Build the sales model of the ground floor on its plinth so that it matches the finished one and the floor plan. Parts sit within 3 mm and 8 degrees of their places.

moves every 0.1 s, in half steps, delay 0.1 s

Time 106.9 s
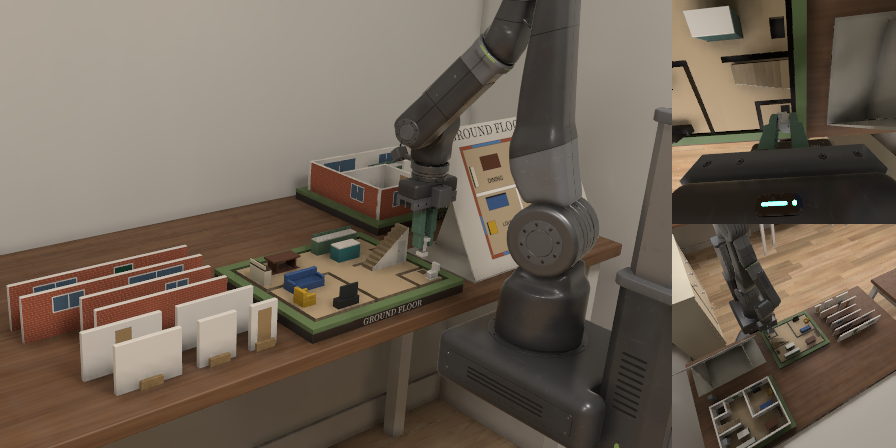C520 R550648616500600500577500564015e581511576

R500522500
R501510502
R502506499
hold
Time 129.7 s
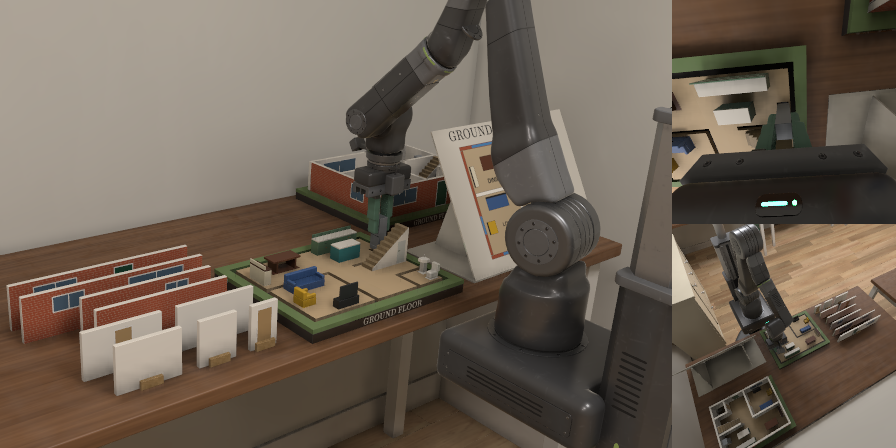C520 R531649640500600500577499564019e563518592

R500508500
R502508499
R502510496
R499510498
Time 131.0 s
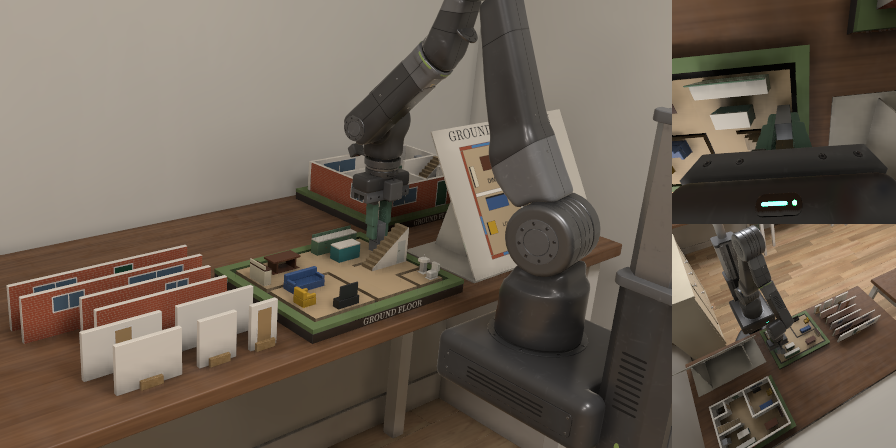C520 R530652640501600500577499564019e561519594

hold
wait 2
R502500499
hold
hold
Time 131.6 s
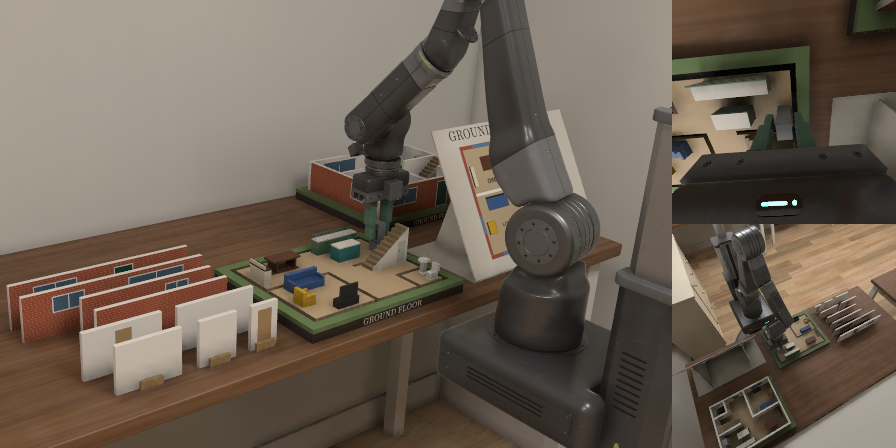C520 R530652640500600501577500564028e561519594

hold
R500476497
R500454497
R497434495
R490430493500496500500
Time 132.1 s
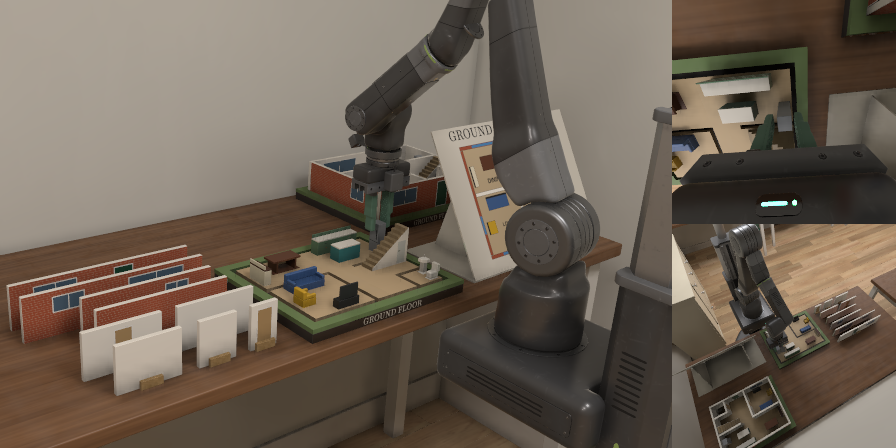C520 R530646640500600501577500564028e564517591

R477442475500486500500
R462462454500476500496
R446474431500464500500
R434480415500456500500
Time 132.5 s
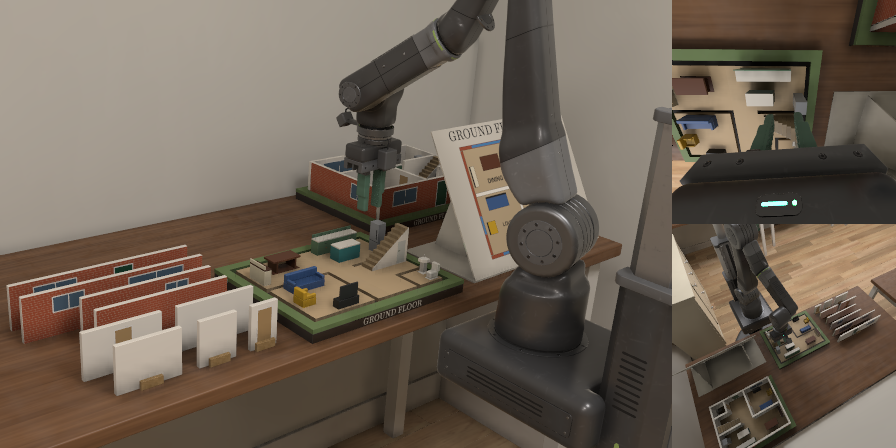C520 R523635633500600501568499573028e570514583

R425486406500452500506
R420492402497450500500
R422498401497448500500
R423500400498448501500
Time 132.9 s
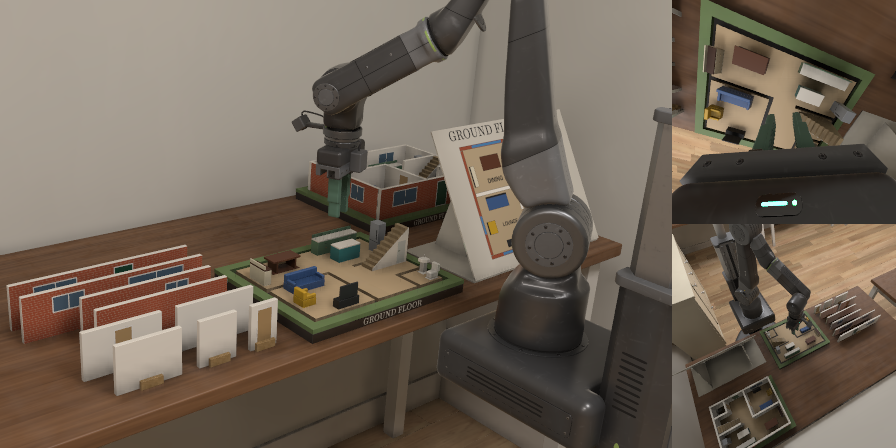C520 R507632613500600501538499593024e568514576

R426500400498450501500
R426500403498450501500
R426508403498450501500
R427514402498450501500
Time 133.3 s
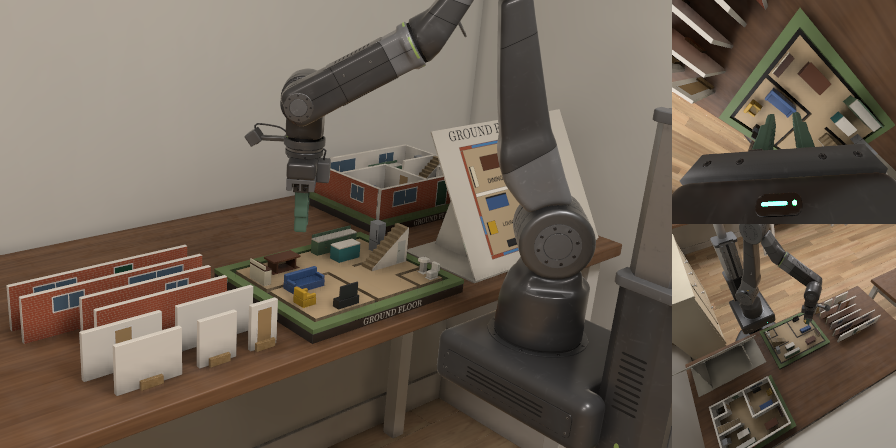C520 R489633589500600501497499600024e558516568

R425514402498450501500
R422512401498448501500
R423516403498450501500
R428522406498452501500
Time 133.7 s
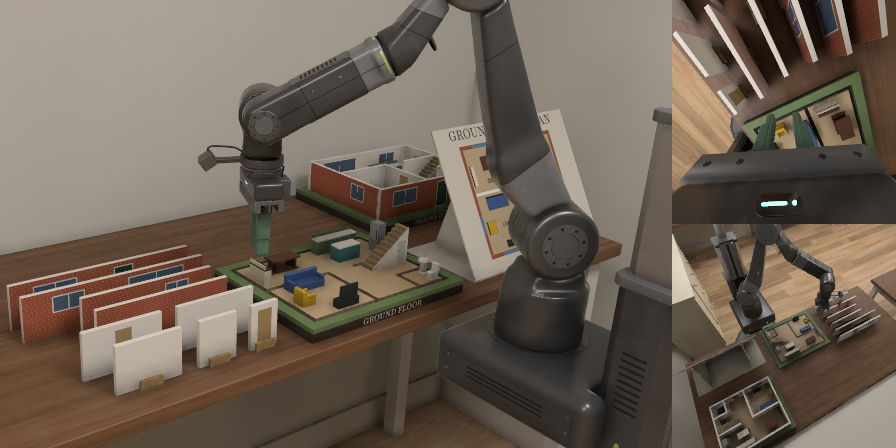C520 R475635570500600501464499593024e550520562

R439524418498456501500
R451524434500464500500
R468524459498478501500
R484522477498488501500
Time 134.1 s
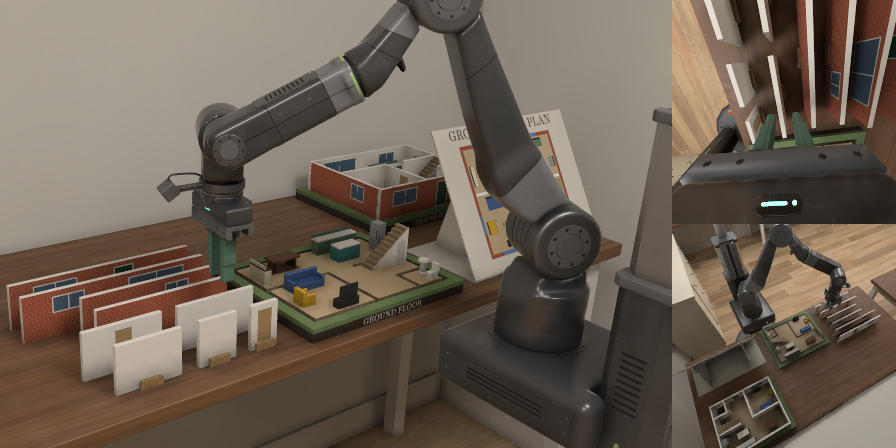C520 R462640554500600501439499579024e538527554

R494512492
hold
R501500502
hold
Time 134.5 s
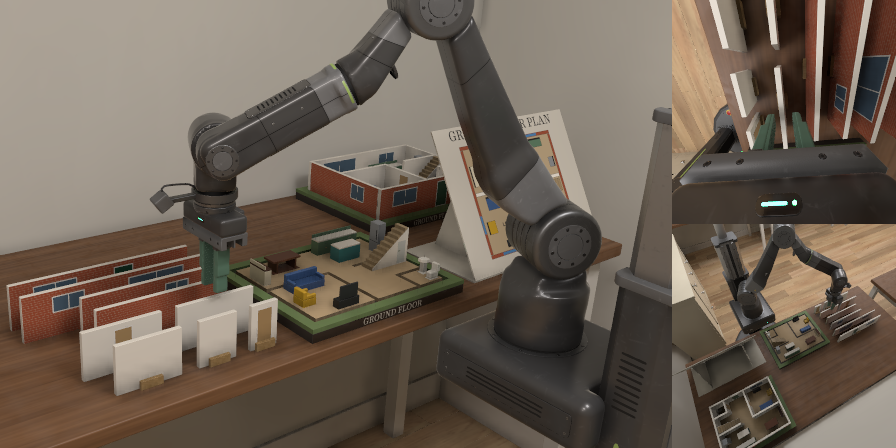C520 R461643552500600500436500577024e535529552

hold
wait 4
R503512500
R502528499
R503540498
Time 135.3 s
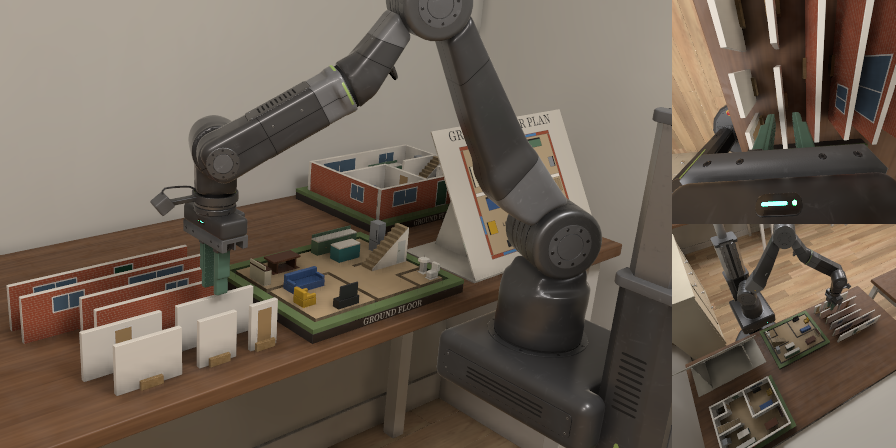C520 R461645552500600500436500577024e535529552

R505544497
R505534497
R503518498
hold
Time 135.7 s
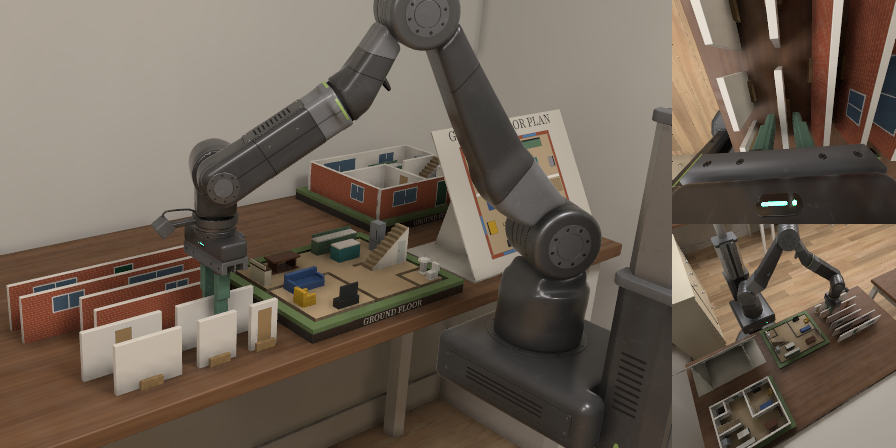C520 R461653551500600500436500577024e530533551

hold
R500498500500500500476
hold
hold
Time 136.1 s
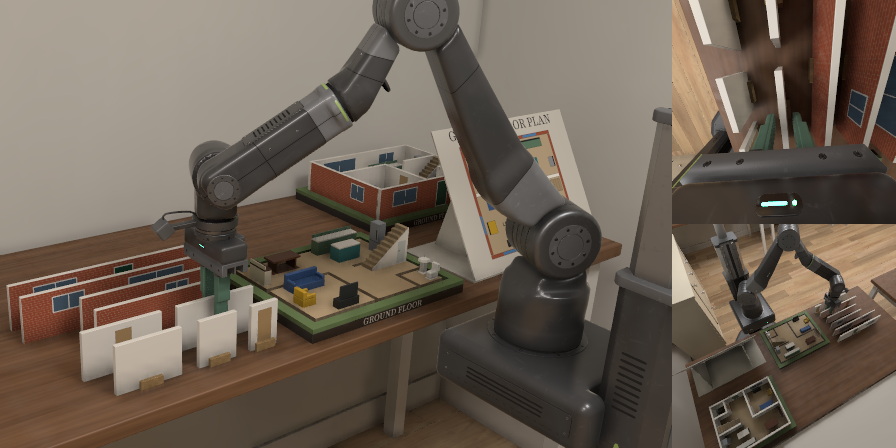C520 R461653551500600500436500577024e530533551

hold
hold
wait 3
R504476502
R505452507
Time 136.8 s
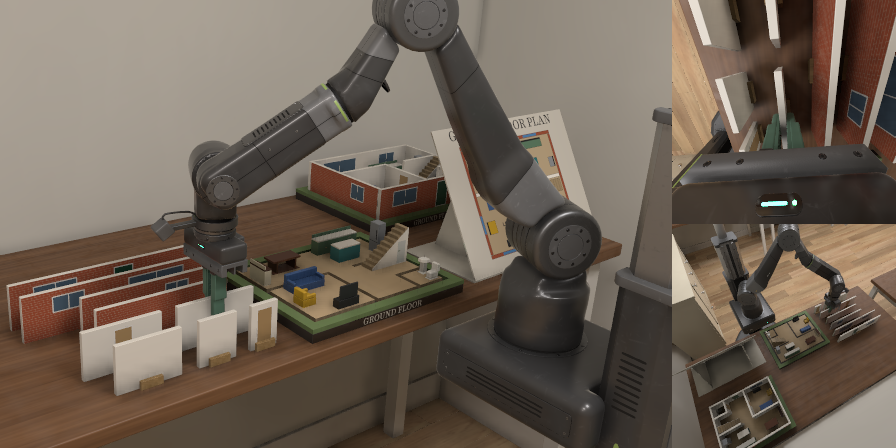C520 R461653551500600500436500577008e530533551

R515442521
R526448540
R541450567
R554450589
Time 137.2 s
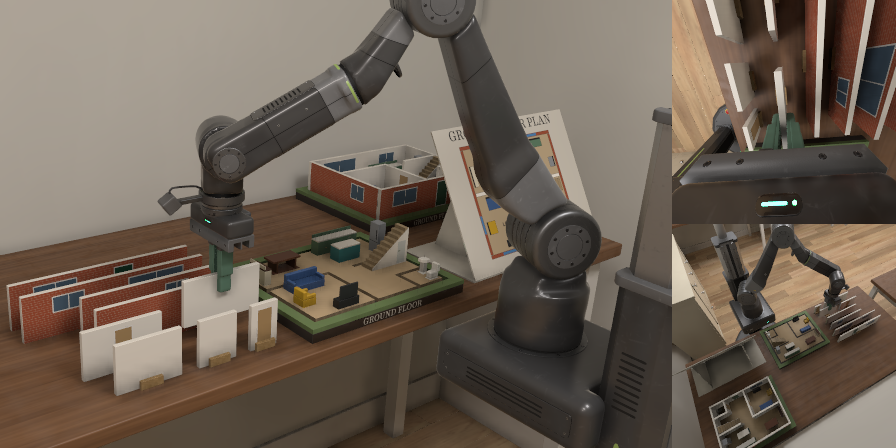C520 R464643556500600500436500577008e537527554

R563452598
R564456597
R568468594
R571482592
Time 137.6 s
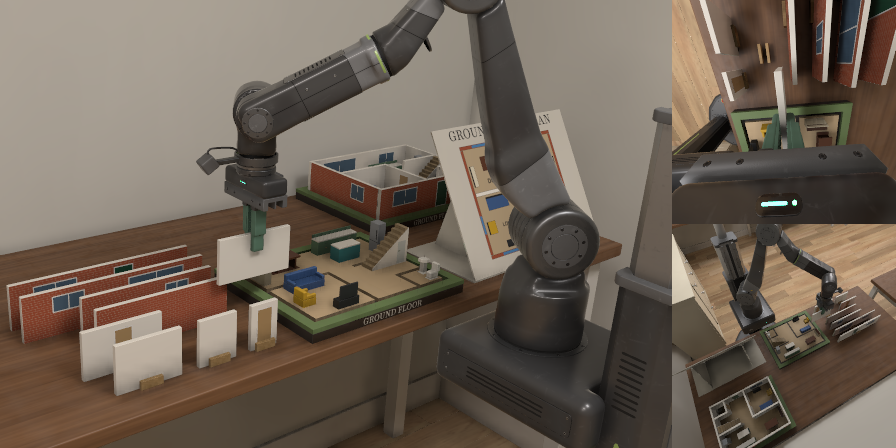C520 R476633575500600500436500577008e550520564

R568496589
R559508583
R544524562
R528538536
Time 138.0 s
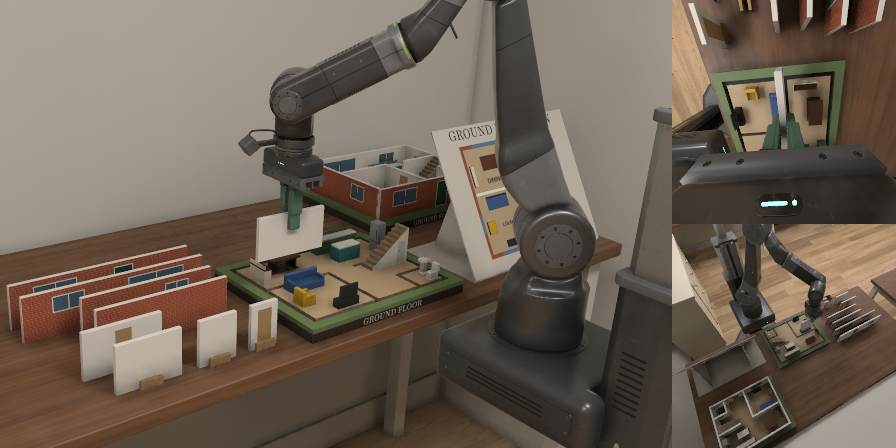C520 R490632594500600500436500577008e559516570

R515550514
R507552503
R504538499
R502518499
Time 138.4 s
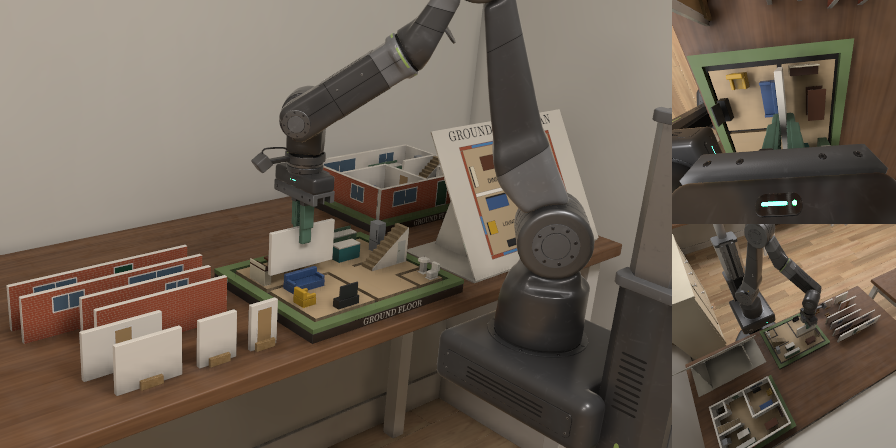C520 R494642599500600500436500577008e554518573

R503508500
R501506502
hold
hold
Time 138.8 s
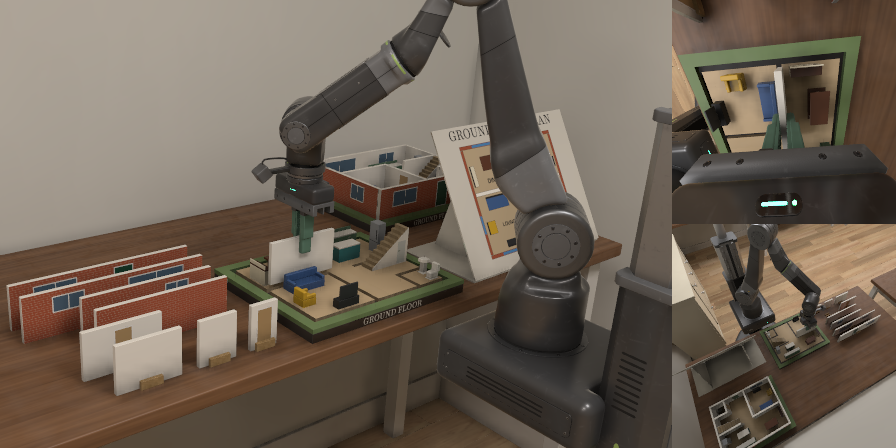C520 R494645599500600500436500577008e552519573

R502498499
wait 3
R502500499
R502504499
R502506499
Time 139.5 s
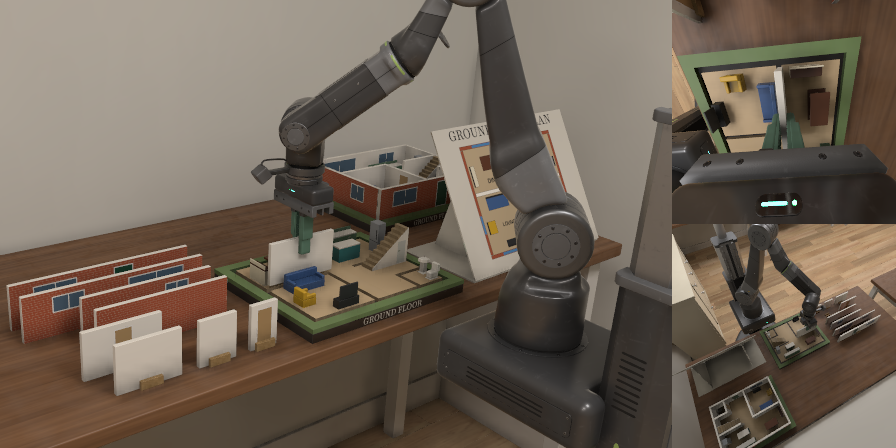C520 R494645599500600500436500577008e552519573

R502508499
R500508497
R500508497
R502508499
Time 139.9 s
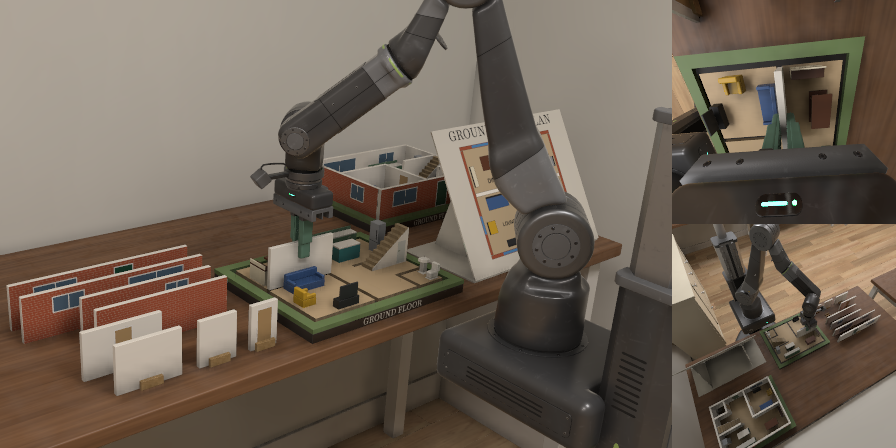C520 R493647598500600500436500577008e550520573

R502512499
R502514499
R500500500
hold
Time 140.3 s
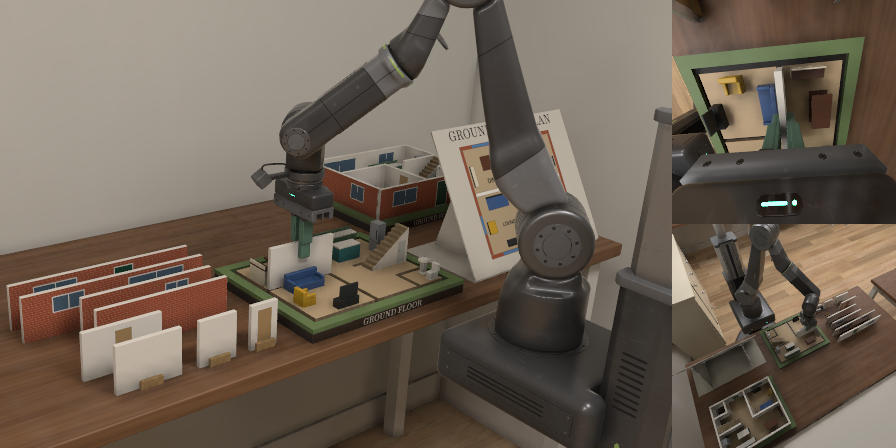C520 R494647598500600501436499577008e550520573

hold
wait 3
R503498498
R503494498
R504492499
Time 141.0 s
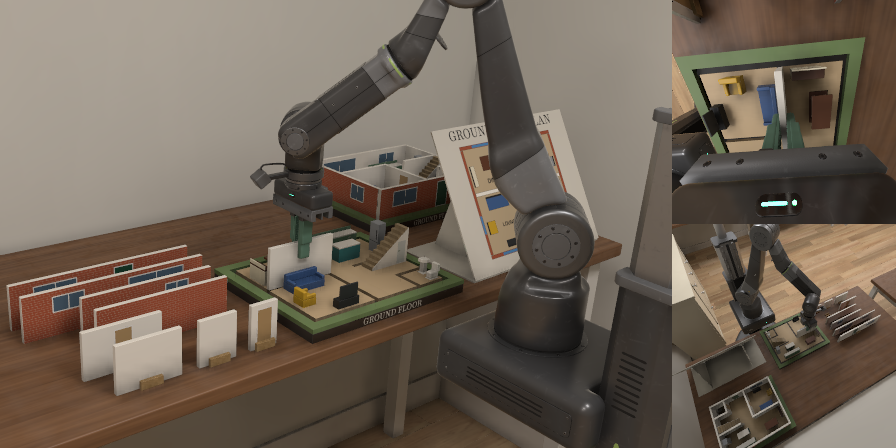C520 R494647598500600500436500577008e551520573

R504494499
R504500499
R502504499
R500508500
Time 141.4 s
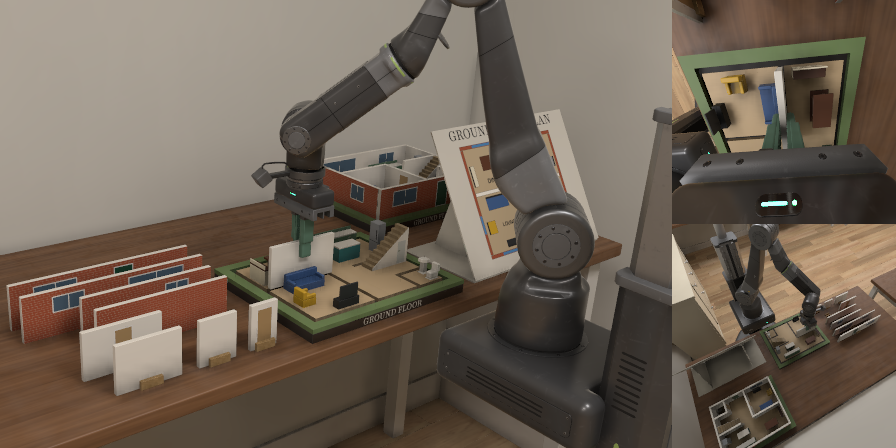C520 R494647598500600500436500577008e551519573

R502508499
R502508499
R502508499
R503506500
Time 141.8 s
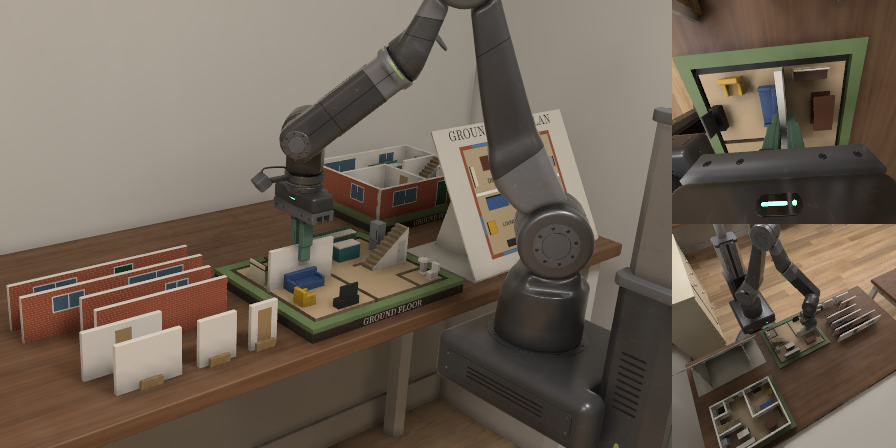C520 R494648598500600501436499577008e550520573

hold
hold
R502500499500500500514
R502502499500500500509
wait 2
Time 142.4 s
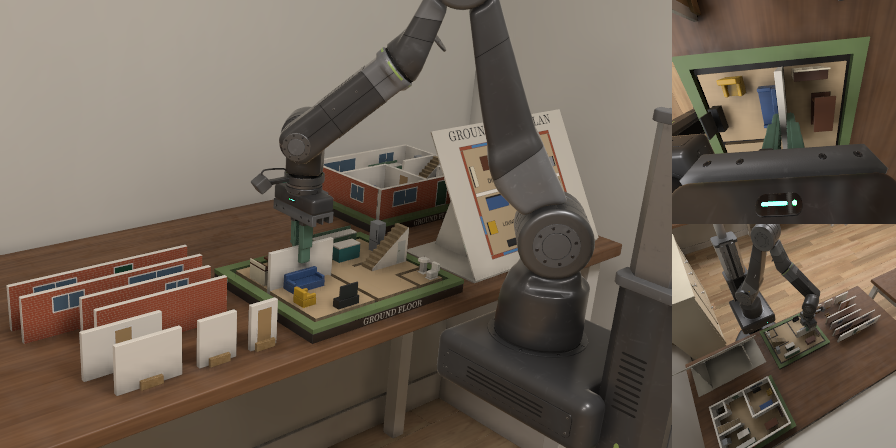C520 R494649598500600501436499577008e549520573

hold
hold
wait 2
R502476499
R500454500
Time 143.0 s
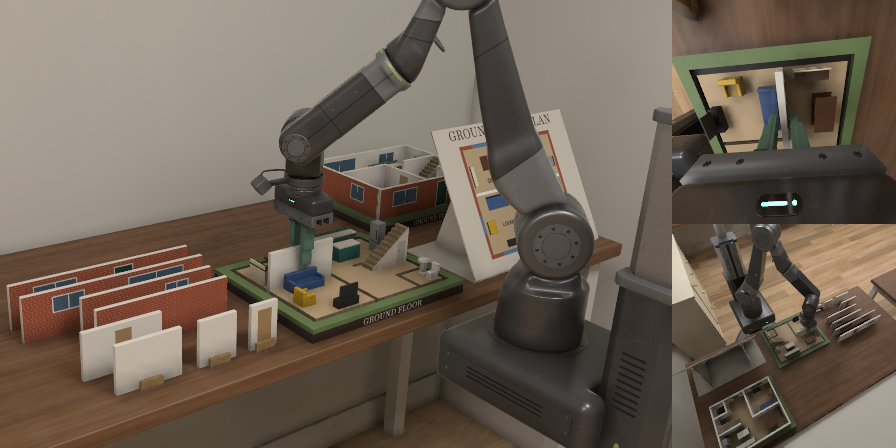C520 R494649598500600501436500577017e549521573

R500438497
R497434492
R485442476
R468460459500500500508
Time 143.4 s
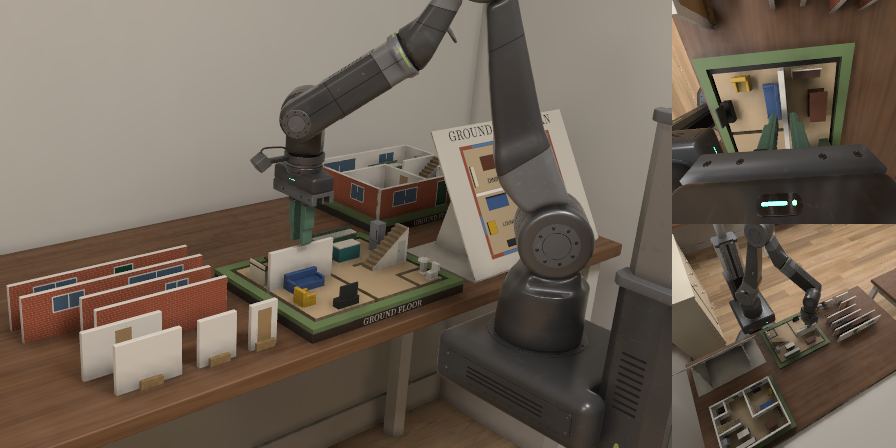C520 R493636596500600501436499577017e558516571

R445476436
R427486422
R420488412
R418490409
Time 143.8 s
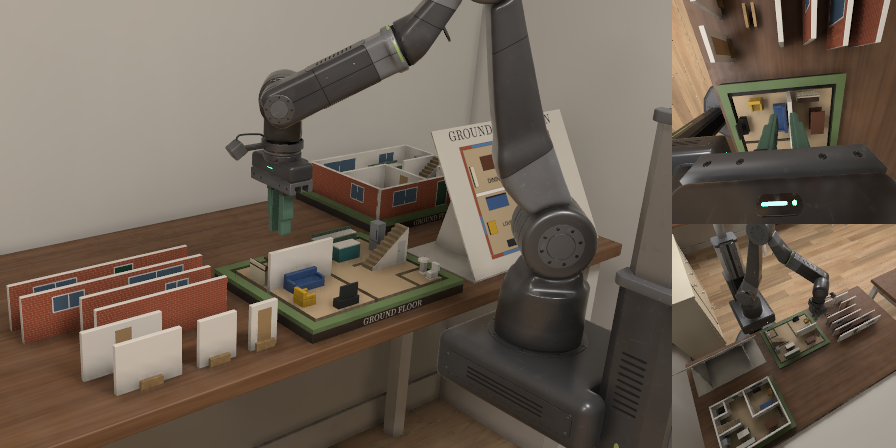C520 R480631582500600501436499577024e552519565

R419496411
R418502413
R421506414
R423510413
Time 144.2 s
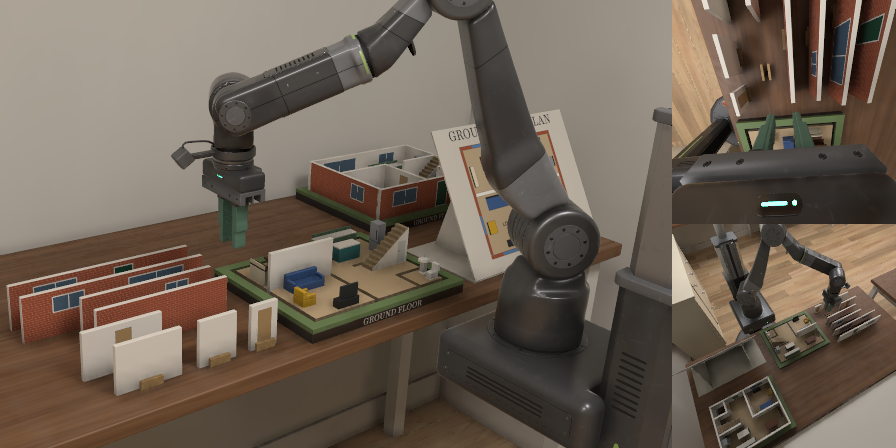C520 R462631563500600501436499577025e539526557

R422512408
R421514407
R424520407
R429528411
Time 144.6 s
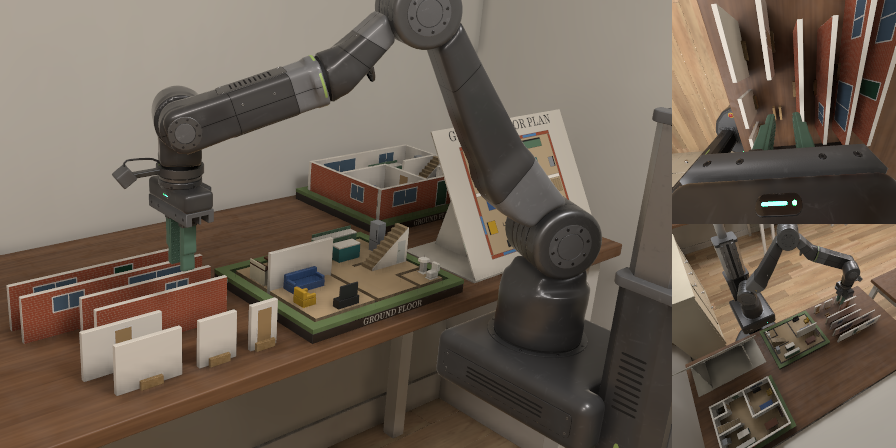C520 R447633545500600501436499577025e529534549

R437530422
R450528437
R469524463
R484518482
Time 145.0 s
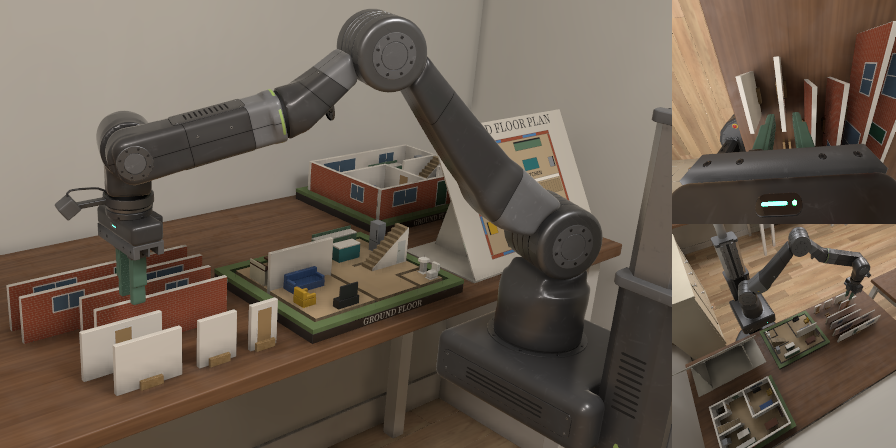C520 R433639529501600501436499577025e518546540

R494508495
hold
hold
hold
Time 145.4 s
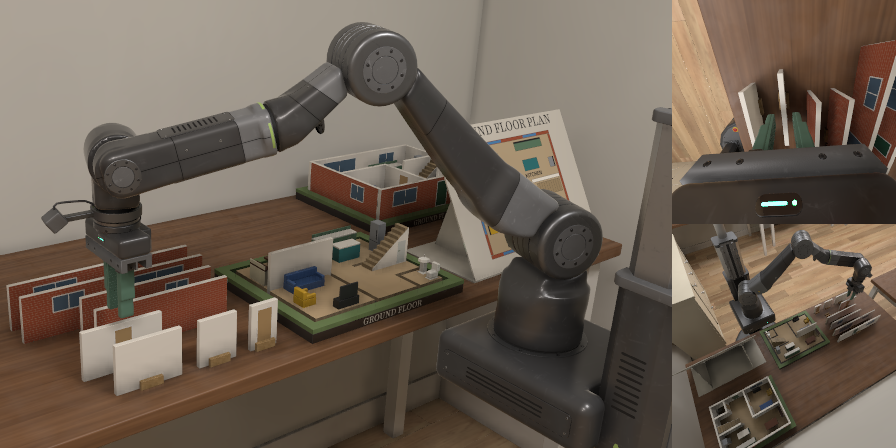C520 R430642526500600501436499577025e516550538

R502514503
R502530503
R504544502
R504548502
R502538503
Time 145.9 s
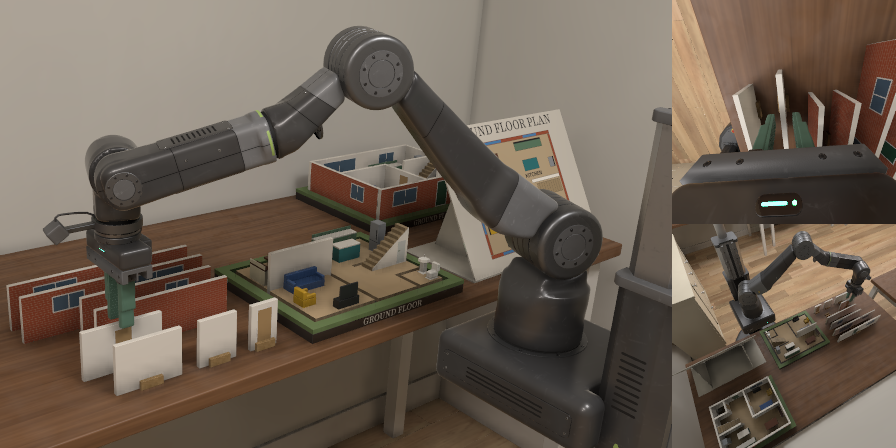C520 R431649526500600501436499577025e514552538

R501522502
hold
R503502500
R501498502500500500476
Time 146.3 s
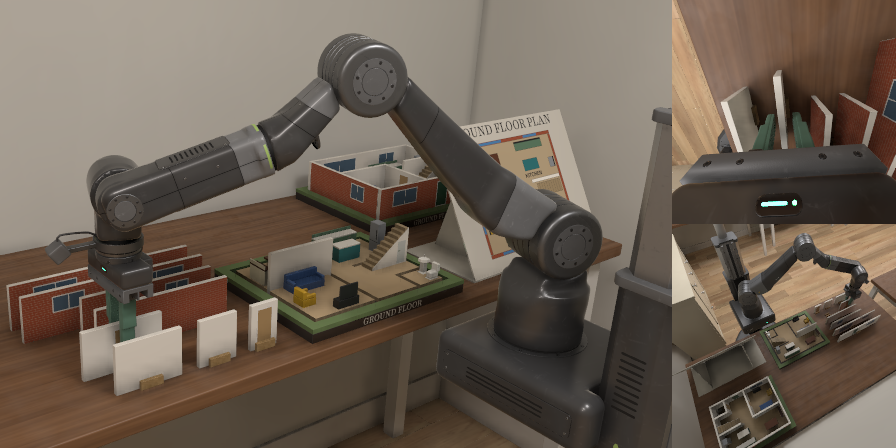C520 R431654526500600501436500577025e513554538

R501500502
hold
hold
hold
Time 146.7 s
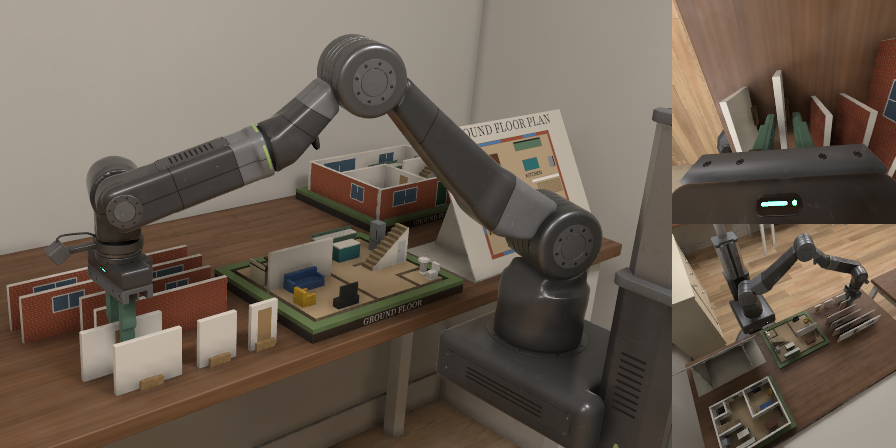C520 R430654527500600501436500577019e513554538

hold
hold
hold
R502476503
R505456507500498500500
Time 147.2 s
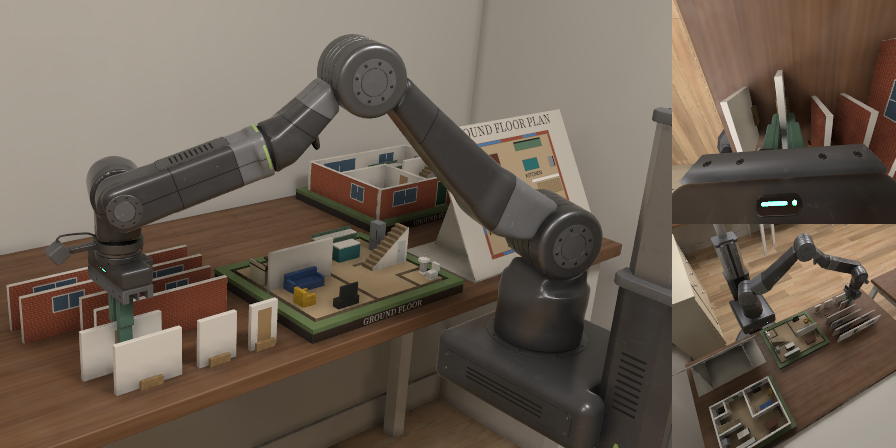C520 R431654527500600501436500577008e513554538

R519446516500490503500
R537448528501480502500
R561450545500470500500
R580454561500460500500
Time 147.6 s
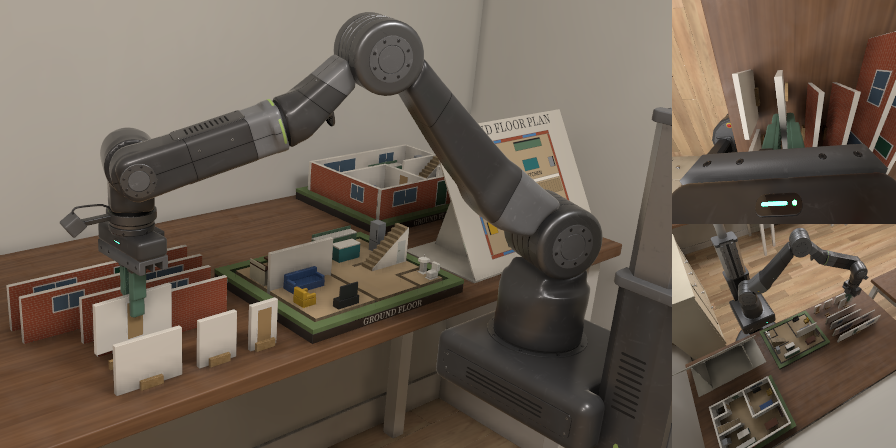C520 R436643531499600501429499570008e518546541

R591456572500454500500
R594458576502452499500
R594462573500452497500
R597466571500452497500
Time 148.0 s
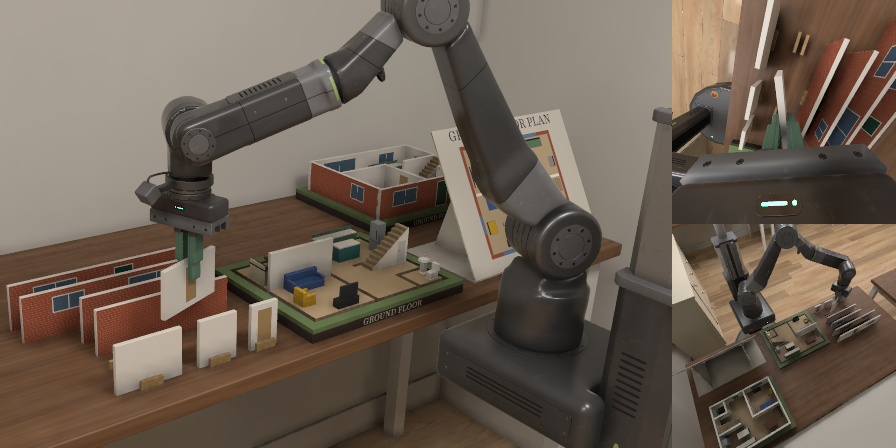C520 R455635546499600500409499542008e533531549

R597468571502452499500
R595468575500452500500
R596472579500452500500
R597478581502452499500
